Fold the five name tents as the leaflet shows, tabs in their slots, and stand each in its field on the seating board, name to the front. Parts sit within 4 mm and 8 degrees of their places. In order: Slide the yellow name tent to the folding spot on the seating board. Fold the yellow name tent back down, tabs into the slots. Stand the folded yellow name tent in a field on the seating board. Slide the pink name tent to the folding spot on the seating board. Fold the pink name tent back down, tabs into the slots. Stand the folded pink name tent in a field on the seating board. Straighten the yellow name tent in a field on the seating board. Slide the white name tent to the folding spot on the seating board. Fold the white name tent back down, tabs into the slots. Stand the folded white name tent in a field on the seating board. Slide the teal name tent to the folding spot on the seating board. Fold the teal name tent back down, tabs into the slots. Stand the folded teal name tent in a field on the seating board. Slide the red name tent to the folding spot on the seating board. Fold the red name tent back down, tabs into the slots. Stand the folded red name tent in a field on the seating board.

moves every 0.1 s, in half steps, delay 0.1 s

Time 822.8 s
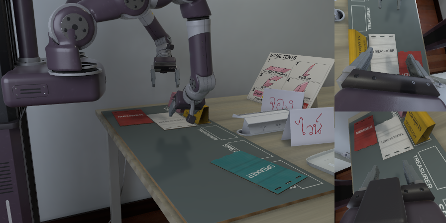C516 R513579519475566571596509525069e512474467 L500562568506577437401497487094e457473570

R504514586485482482500
R502526581486484485505
R497538563491490490500
R492546542496496494500
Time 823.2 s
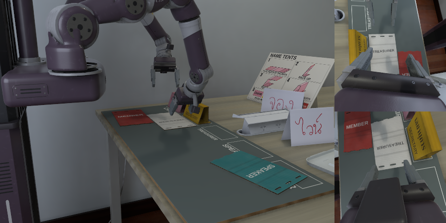C516 R514584539474576560592501538074e504479484 L500562569506577437401497487094e457473570

R492540525
R493528514
R496514505
R498504499500502500505
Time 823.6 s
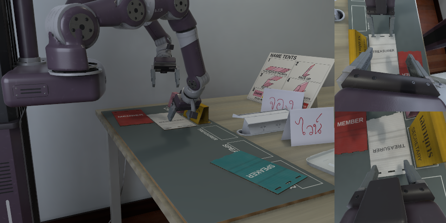C516 R513591543475577559592501539074e503484488 L500562568506577437401497487094e457473570

hold
R499498497500500500497
hold
hold
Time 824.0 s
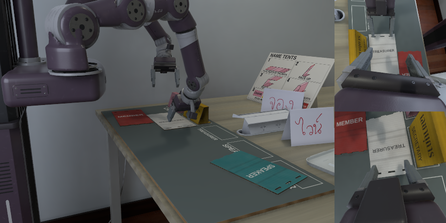C516 R513591543475577559592501538076e503485488 L500562568506577437401497487094e457473570

hold
hold
hold
R500500494 L498496495
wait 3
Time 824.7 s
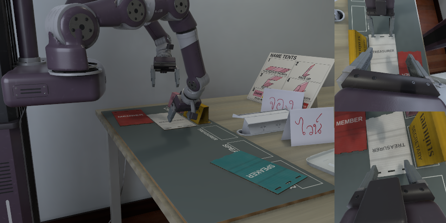C516 R513591542475577559592501538076e503485488 L500562568506577437401497487094e457472569

R499500497
R499502497
R499508497
R499510497
R499514497
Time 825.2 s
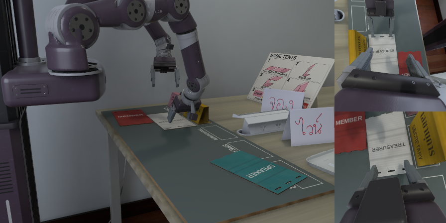C516 R513593542475577559592501538076e504487488 L500562568506577437401497487094e457472569

R498516495
R498516495
R499512497
R498508499
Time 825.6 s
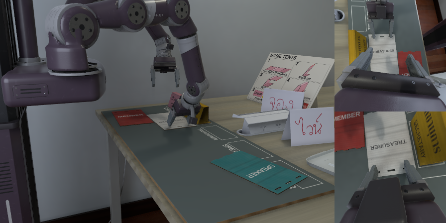C516 R513596542475577559592501538076e504490488 L500562568506577437401497487094e457472569

R496504499
R497502497
hold
hold
